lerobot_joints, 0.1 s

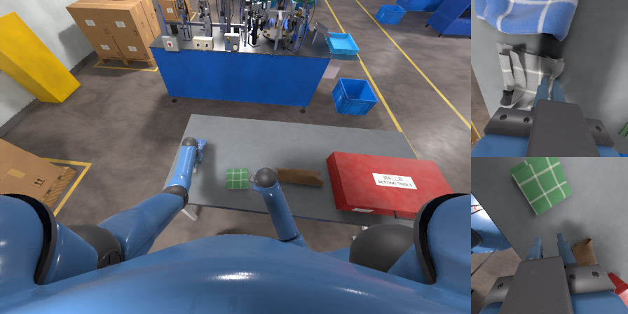R joints -21 -10 120 -6 -93 -51, 411 -111 932, 31 1 -95, 90 -32 29, 33. L joints 2 26 55 -4 -80 -11, 581 248 815, 2 7 -100, -17 -98 -8, 11. Torso joints 771. Base. Head 0 58. Camera 98 -1 1682, 53 0 -85, 0 -100 0
{"right_j1.pos": -21.3, "right_j2.pos": -10.3, "right_j3.pos": 120.2, "right_j4.pos": -5.9, "right_j5.pos": -93.1, "right_j6.pos": -51.5, "right_grip.pos": 35, "left_j1.pos": 1.8, "left_j2.pos": 25.6, "left_j3.pos": 55.4, "left_j4.pos": -4.2, "left_j5.pos": -79.8, "left_j6.pos": -11.2, "left_grip.pos": 11, "t1.pos": 770.6, "forward.pos": 0.0, "left.pos": 0.0, "turn_left.pos": 0.0, "pan.pos": -0.1, "tilt.pos": 58.0}

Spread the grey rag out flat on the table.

{"right_j1.pos": -21.4, "right_j2.pos": -10.2, "right_j3.pos": 120.1, "right_j4.pos": -6.0, "right_j5.pos": -93.2, "right_j6.pos": -51.5, "right_grip.pos": 35, "left_j1.pos": 2.1, "left_j2.pos": 25.8, "left_j3.pos": 54.7, "left_j4.pos": -4.2, "left_j5.pos": -79.5, "left_j6.pos": -11.5, "left_grip.pos": 9, "t1.pos": 770.4, "forward.pos": -0.1, "left.pos": -0.2, "turn_left.pos": 0.0, "pan.pos": 0.0, "tilt.pos": 58.0}
